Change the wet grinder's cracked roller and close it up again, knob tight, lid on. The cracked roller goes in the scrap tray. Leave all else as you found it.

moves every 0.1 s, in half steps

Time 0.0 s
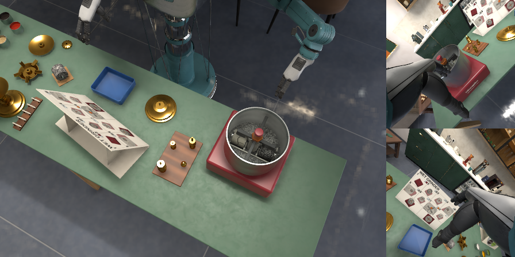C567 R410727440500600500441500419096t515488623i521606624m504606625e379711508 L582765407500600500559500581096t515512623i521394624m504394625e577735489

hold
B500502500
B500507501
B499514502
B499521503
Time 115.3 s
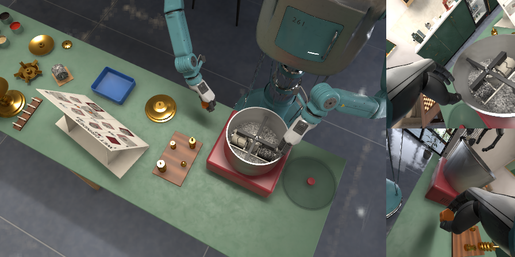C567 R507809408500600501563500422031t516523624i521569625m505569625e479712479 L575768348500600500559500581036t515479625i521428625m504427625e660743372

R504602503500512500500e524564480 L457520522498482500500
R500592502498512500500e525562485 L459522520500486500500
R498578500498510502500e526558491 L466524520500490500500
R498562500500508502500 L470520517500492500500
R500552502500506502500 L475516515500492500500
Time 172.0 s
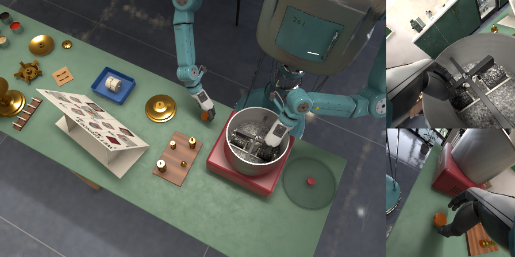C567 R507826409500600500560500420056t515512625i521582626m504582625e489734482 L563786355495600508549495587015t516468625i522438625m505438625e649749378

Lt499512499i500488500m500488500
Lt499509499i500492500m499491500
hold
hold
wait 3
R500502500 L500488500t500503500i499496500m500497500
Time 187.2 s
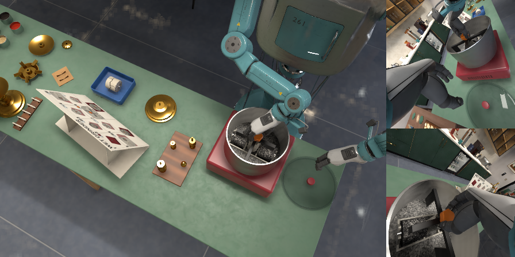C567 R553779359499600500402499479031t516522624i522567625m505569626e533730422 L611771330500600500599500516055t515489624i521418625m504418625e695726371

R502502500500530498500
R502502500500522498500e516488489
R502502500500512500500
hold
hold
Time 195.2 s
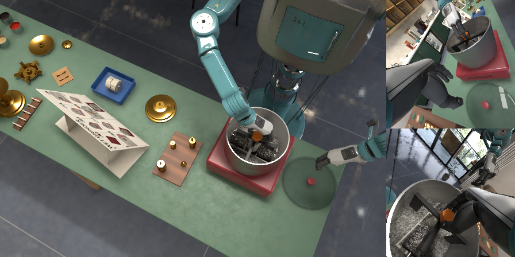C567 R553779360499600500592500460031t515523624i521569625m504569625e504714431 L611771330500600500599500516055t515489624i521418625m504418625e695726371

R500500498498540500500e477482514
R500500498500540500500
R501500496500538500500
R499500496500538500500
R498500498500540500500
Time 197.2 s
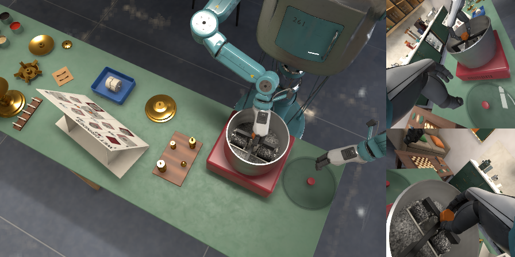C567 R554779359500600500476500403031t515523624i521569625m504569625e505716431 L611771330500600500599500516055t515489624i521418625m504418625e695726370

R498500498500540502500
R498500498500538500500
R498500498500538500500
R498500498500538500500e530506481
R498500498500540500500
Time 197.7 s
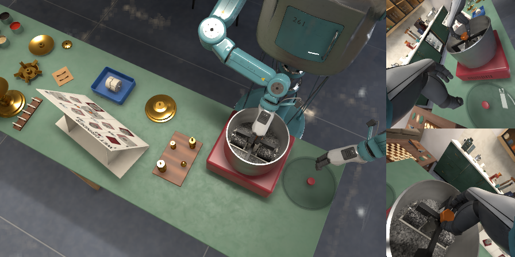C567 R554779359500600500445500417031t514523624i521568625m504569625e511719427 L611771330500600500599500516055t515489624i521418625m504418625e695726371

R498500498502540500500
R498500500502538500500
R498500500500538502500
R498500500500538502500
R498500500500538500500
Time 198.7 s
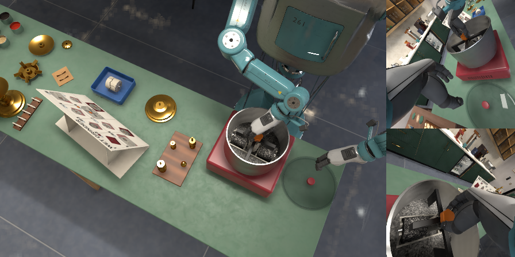C567 R553779359500600501404500472031t514523624i521568625m504570625e528723419 L611771330500600500599500516055t515489624i521418625m504418625e695726370

R498500502500538500500
R498500502500530500500
R500500502500522500500e518492491
R500500502500512500500
hold
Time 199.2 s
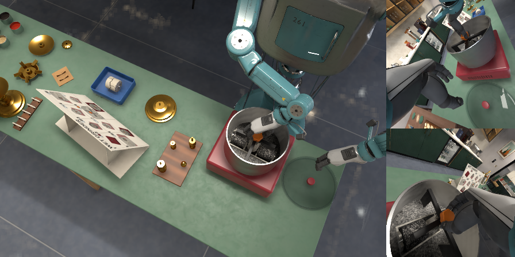C567 R553779359500600500400500496031t514523624i521568625m504570625e534720417 L611771330500600500599500516055t515489624i521418625m504418625e695726371

hold
Rt503528491i499482495m501490497
Rt501510498i500494499m500497499
Rt500499500i500501500m500501500
Rt500499500i500501500
Rt500499500i500502500m500502500
Rt500499500i500502500m500502500
Rt500494500i500505500m500506500
Rt500489500i500511500m500510500
Rm500509500
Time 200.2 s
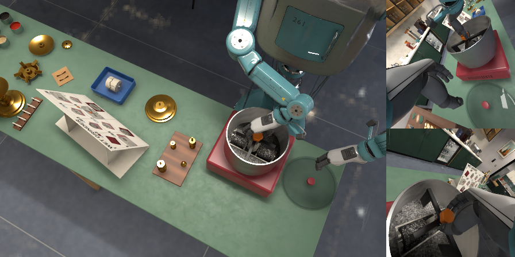C567 R553779359500600501400500496047t514515625i521576626m504577625e534720417 L611771330500600500599500516055t515489624i521418625m504418625e695726371

Rt501495500i500506500
Rt501499500
Rt501501500
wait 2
R500500498500490500500
R500498498500478500500
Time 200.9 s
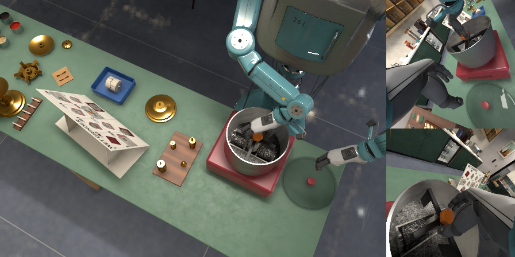C567 R553779359500600501400500493057t515511625i521582626m504583625e533720417 L611771330500600500599500516055t515489624i521418625m504418625e695726371

R500498500500464502500
R502500500500452500500
R500502500500438500500
R500500500500426500500e435480520
R502500500500420500500
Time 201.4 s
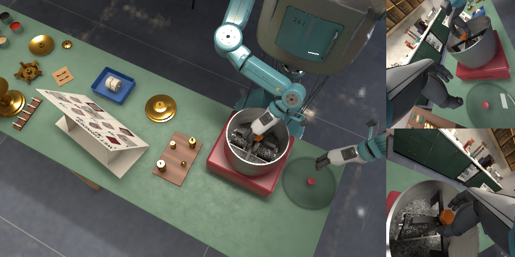C567 R553779359499600500414499448057t515511625i521582626m504583625e522718420 L611771330500600500599500516055t515489624i521418625m504418625e695726371

R502500500500420498500
R502500502500422498500
R500498502500422500500e441474531
R500500502500422500500
R500500502500422498500
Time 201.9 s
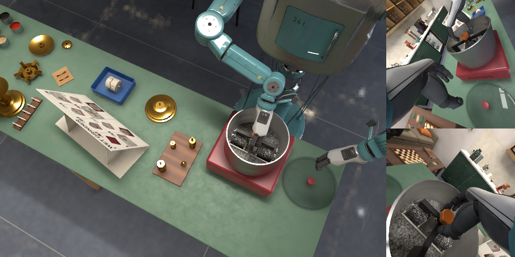C567 R553778359498600500469499405057t515511625i521582626m504583625e506712428 L611771330500600500599500516055t515489624i521418625m504418625e695726371

R502500502500420498500e458472526
R500498500500420498500
R500500500500420498500
R498500500500422498500
R498498500500432498500
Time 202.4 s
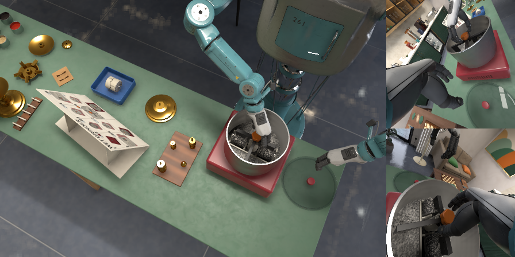C567 R554779360499600500540500408057t515511625i521582626m504583625e499704433 L611771330500600500599500516055t515489624i521418625m504418625e695726371

R496498497500440500500
R498500498500442500500
R498500498500440500500e508542500
R500500500500436498500
R500502502500430500500
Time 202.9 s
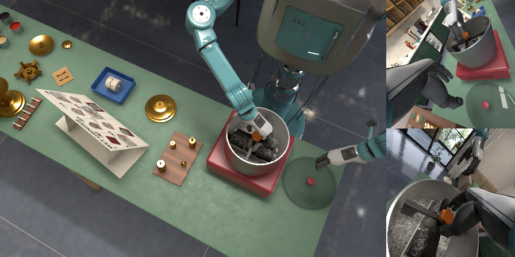C567 R553778360500600500581500441057t515511625i521582626m504583625e501708432 L611771330500600500599500516055t515489624i521418625m504418625e695726371

R500500500500426500500
R500500500500428500500
R500500502500438500500
R500502502500452500500
R500500502500464502500
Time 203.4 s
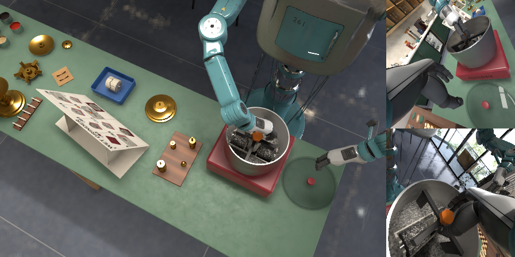C567 R553779360501600500600499495057t515511625i521582626m504583625e512714424 L611771330500600500599500516055t515489624i521418625m504418625e695726371

R500500500500478502500
hold
hold
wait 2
Rt500501500i500499500m500499500
Rt500505500i500495500m500495500
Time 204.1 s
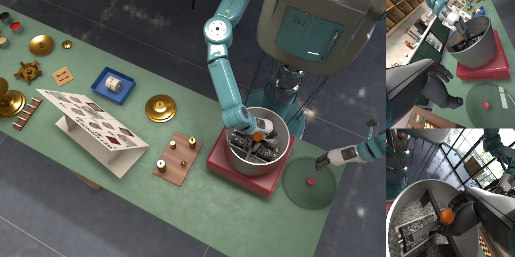C567 R553779360500600500600500504056t515512625i521582626m504582625e515714422 L611771330500600500599500516055t515489624i521418625m504418625e695726371

hold
Rt500505500i500495500m500495500
Rt500504500i500494500m500495500
Rt500504500i500494500m500495500
Rt500504500i500494500m500495500
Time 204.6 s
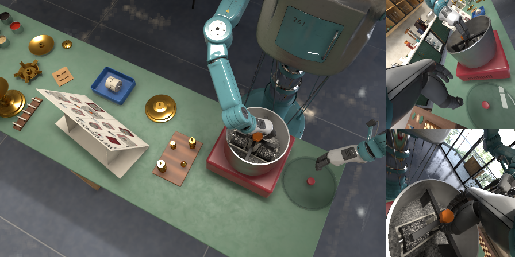C567 R553779360500600500600500504040t515518625i521572626m504574625e515714422 L611771330500600500599500516055t515489624i521418625m504418625e695726371

Rt500505500i500494500m500495500
Rt500505500i500494500m500495500
Rt499500500i500499500m500495500
R500500500t500504499i500496499m500499499
Rt501519495i500487496m500495498
Rt503532490i499479493m501491496
Rt504538486i499474491m501488496
hold
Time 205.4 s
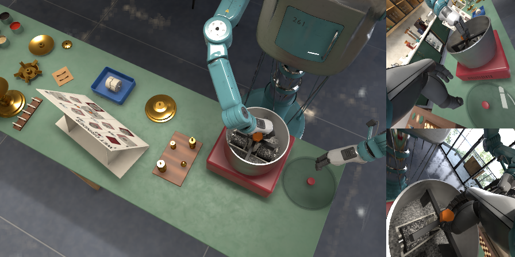C567 R553779360500600500600500504032t516523624i522568625m504569625e515714422 L611771330500600500599500516055t515489624i521418625m504418625e695726371

Rt503537486m500487495
hold
hold
R500498500500504500500
R500498500500512500500
R500498498500518500500
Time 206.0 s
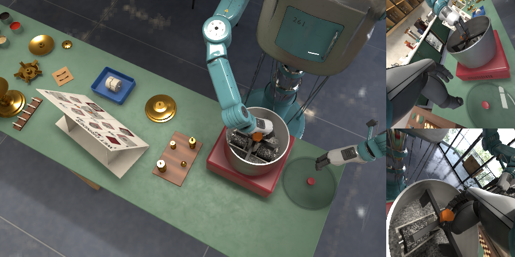C567 R553779360500600500600500500031t515523624i523567626m504569625e514714423 L611771330500600500599500516055t515489624i521418625m504418625e695726371

R500498498498524500500
R500500498498530500500e468492518
R500500498500536500500
R500500498500538500500
R500500498500540500500t506537486m501487496
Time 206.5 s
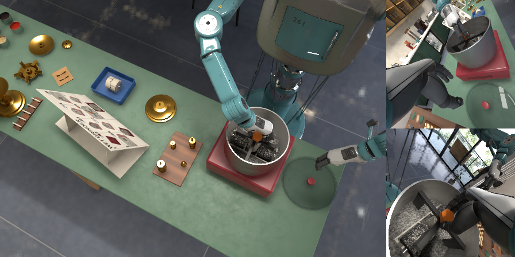C567 R553779360500600500596500473031t514523624i523567626m504569625e506713428 L611771330500600500599500516055t515489624i521418625m504418625e695726371

R498500498500540500500
R498500498500538500500
R498500498500538500500
R500500500500540500500e482472509
R498500500498540500500
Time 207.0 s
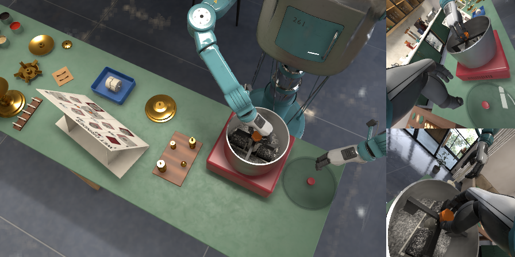C567 R553779360499600500581500441031t516523624i523567626m504569625e501708432 L611771330500600500599500516055t515489624i521418625m504418625e695726371

R500500498500538500500
R500500498500538500500i497475490
R500500498500540500500
R500500500500540498500e501476494
R500500500500538498500
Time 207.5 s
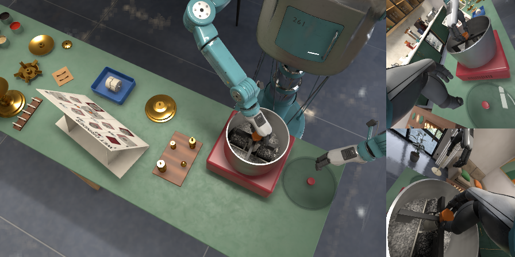C567 R553779360499600499556500417031t516522624i524567625m505569625e499701432 L611771330500600500599500516055t515489624i521418625m504418625e695726371

R502500500500538500500
R502500500500540500500t506538485i496475490
R500500500500540500500
R500500500500540500500
R500500500500540500500
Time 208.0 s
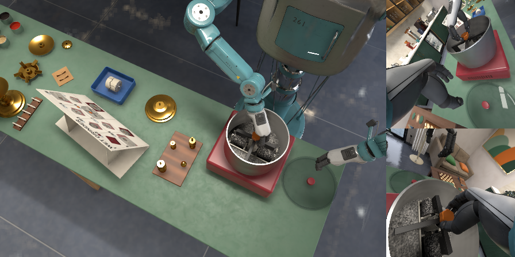C567 R553779359499600500525500403031t516522624i522567625m504569625e499705432 L611771330500600500599500516055t515489624i521418625m504418625e695726371

R500500500500540500500e509514494
R500500500500540500500
R500498500500538500500
R500498500500538500500
R500498500500538500500
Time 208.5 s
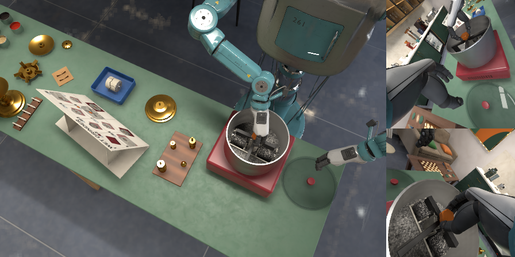C567 R553779359499600500490500400031t516523624i522568625m504569625e503709430 L611771330500600500599500516055t515489624i521418625m504418625e695726370

R500498498500540500500
R500498498500540500500
R500498498500538500500e526506483
R500498498500538500500
R500500498500538500500
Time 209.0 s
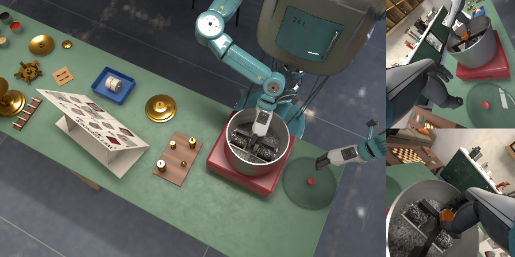C567 R553779359500600500457500410031t516522624i522567625m504568625e508712426 L611771330500600500599500516055t515489624i521418625m504418625e695726371

R500500498500538500500
R500500498500538500500
R500500498500540500500
R502500498500540502500e534508482
R502500498500538502500
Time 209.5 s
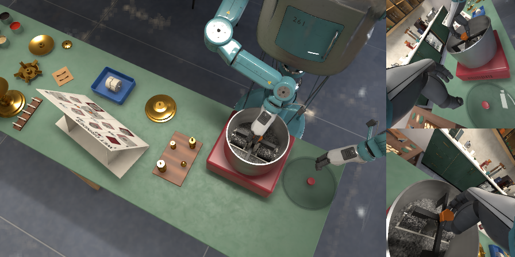C567 R553779359500600500428500430031t516522624i522567625m504569625e516716422 L611771330500600500599500516055t515489624i521418625m504418625e695726371

R502500498500538500500
R500500498500538500500
R500500498500538500500
R500500498500538500500
R500500500500538500500e535502487
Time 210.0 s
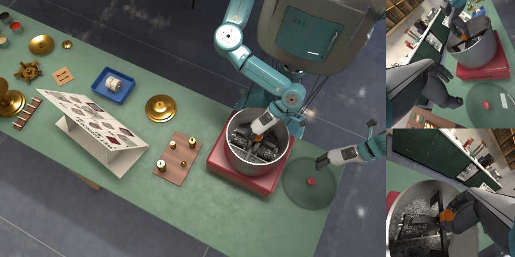C567 R553779359500600500409500459031t516522624i522567625m504569625e524719419 L611771330500600500599500516055t515489624i521418625m504418625e695726371

R500500498500538500500
R500500498500538500500
R500498500500538500500
R500500500500532500500
R502500500500522500500
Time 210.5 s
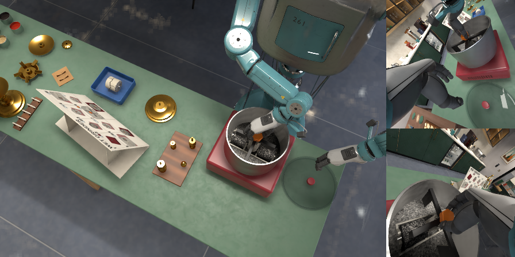C567 R553779359500600501400500491031t516522624i522567625m504569625e533720417 L611771330500600500599500516055t515489624i521418625m504418625e695726371

R502500500500512500500
hold
hold
Rt504529491i498480493m500490496
Rt501510498i499493498m500497499
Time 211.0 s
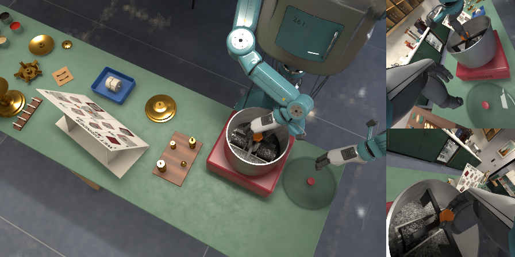C567 R553779359500600501400500496031t516523624i522568625m504569625e534720416 L611771330500600500599500516055t515489624i521418625m504418625e695726371

Rt500499500i500501500m500501500
Rt500499500
Rt500498500i500501500m500501500
Rt500498500i500501500m500502500
Rt500495500i500505500m500505500
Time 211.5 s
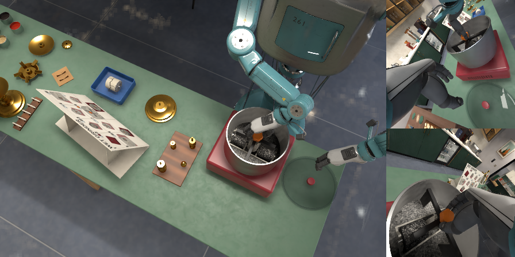C567 R553779359500600501400500496038t516519625i522572626m504572626e534720416 L611771330500600500599500516055t515489624i521418625m504418625e695726371

Rt499492499i500511499m501512499
Rt499492500i500512500
Ri500507500m500506500
hold
hold
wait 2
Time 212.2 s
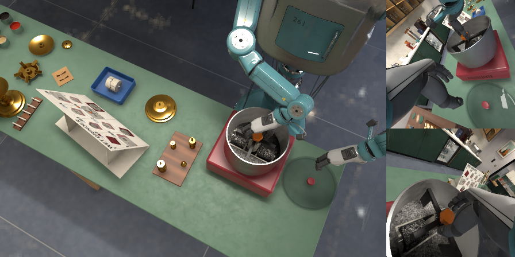C567 R553779359500600501400500496057t515511625i522583626m504582625e534720416 L611771330500600500599500516055t515489624i521418625m504418625e695726371

R500500500500490500500t500501500
R500500500500478500500
R500500500500462500500
R502500500500450500500e455488510
R502500500500438500500
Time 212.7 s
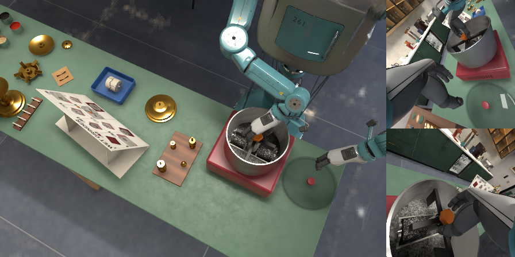C567 R553779359499600501406499466057t515511624i522583626m504582625e528719418 L611771330500600500599500516055t515489624i521418625m504418625e695726371

R502500500500428500500
R500500500500422498500
R500500500500420498500e434476526
R502500500500422500500
R502500502500422500500
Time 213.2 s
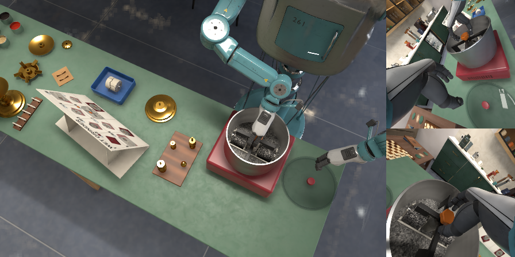C567 R554779359499600500450499414057t515512624i522583626m504582625e512714424 L611771330500600500599500516055t515489624i521418625m504418625e695726371

R502500502500422498500e444478534
R500500502500420498500
R498500500500420498500e458470526
R498500500500422498500
R500500500500422498500
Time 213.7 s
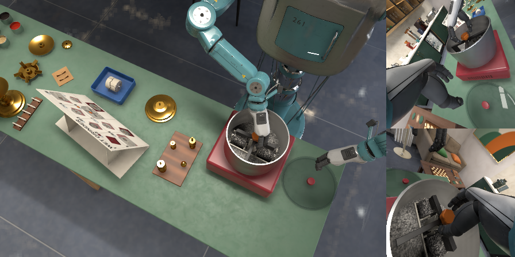C567 R554779360499600500518500402057t515512624i522583626m504582625e500707432 L611771330500600500599500516055t515489624i521418625m504418625e695727371

R500500502500422498500
R498500500500430500500
R496498497500440500500
R499498496500444500500
R498500498500442500500e505544503
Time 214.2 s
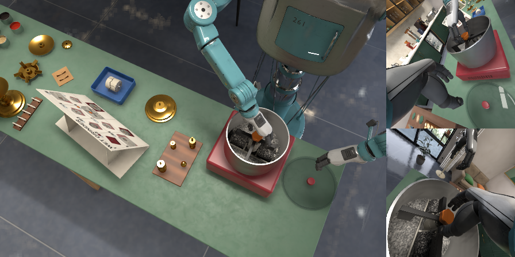C567 R553779359499600499569500428057t515512624i522583626m504582625e500701431 L611771330500600500599500516055t515489624i521418625m504418625e695726370

R500502502500438500500
R497502504500432498500
R500500502500424500500
R500500500500428500500
R502500500500436500500
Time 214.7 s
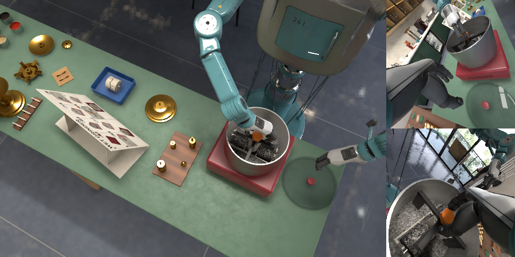C567 R553779360500600500598500480056t515512624i522583626m504582625e507713428 L611771330500600500599500516055t515489624i521418625m504418625e695726371

R500500500500450500500
R500502500500464500500
R500502500500478502500
hold
hold
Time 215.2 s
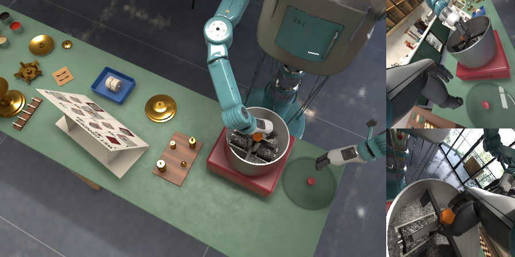C567 R553779360500600499600500504056t515512624i522583626m504582625e515714422 L611771330500600500599500516055t515489624i521418625m504418625e695726371

R498500500500500500500
R500500500
Rt500503500i499497500m500496500
Rt500505500i499495500m500495500
Rm500495500
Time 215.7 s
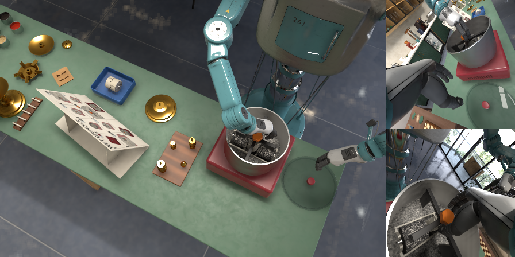C567 R553779360500600499600500504050t515515625i521579626m504579625e515714422 L611771330500600500599500516055t515489624i521418625m504418625e695726371

Rt500504500i500495500m500495500
Rt500504500i500494500m500495500
Rt500504500i500494500m500495500
Rt500504500i500494500m500495500
Rt500504500i500494500m500495500
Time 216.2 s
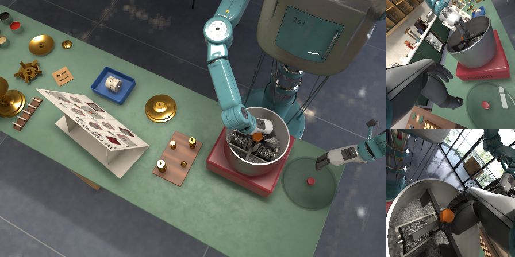C567 R553779360500600499600500504037t515519625i521571626m504571625e515714422 L611771330500600500599500516055t515489624i521418625m504418625e695726371

Rt500499500i500494500m500495500
Ri500498500m500495500
Rt500510498i500494498m500497499
Rt502526493i500486495m500494497
Rt503538487i499478492m500490495
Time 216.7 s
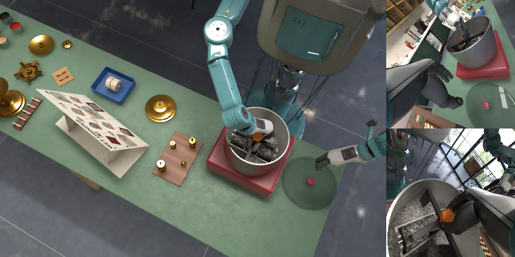C567 R553779360500600499600500504032t516521624i521568625m504568625e515714422 L611771330500600500599500516055t515489624i521418625m504418625e695726371

Rt503538486i499477491m501488495
R500498500i499476491
hold
hold
Rm500487495
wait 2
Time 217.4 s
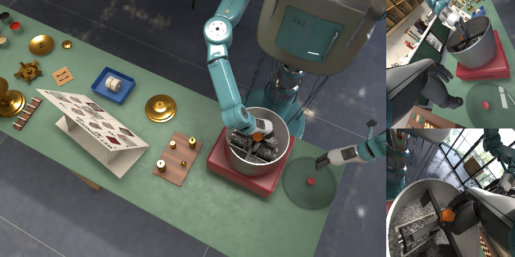C567 R553779360500600499600500504031t515522624i522568625m504568625e515714422 L611771330500600500599500516055t515489624i521418625m504418625e695726371

R500498500500504500500
R500498500500508500500
R502498500500514500500
R502498500500520500500e477492512
R500500498500528500500
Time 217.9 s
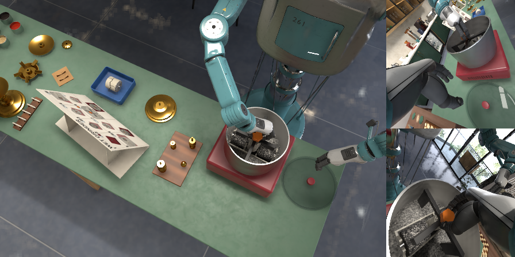C567 R553779360500600500600500492031t514522624i522567625m504568625e512714424 L611771330500600500599500516055t515489624i521418625m504418625e695726371

R500500498500534500500
R500498500500538500500
R500498500500540500500
R500498500500540500500t506537486
R500498500498538500500e475482513
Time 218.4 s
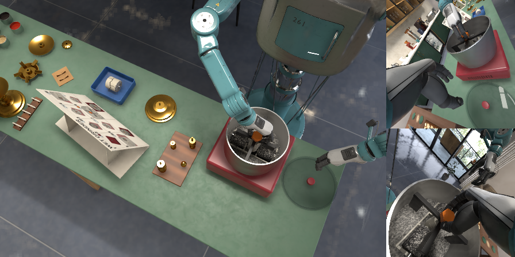C567 R553779360500600500591500459031t515522624i522567625m504569625e504712430 L611771330500600500599500516055t515489624i521418625m504418625e695726371

R500498500498538500500
R500500500500540500500
R500498500500540500500
R500498500500540500500e489464502
R500500498500538500500
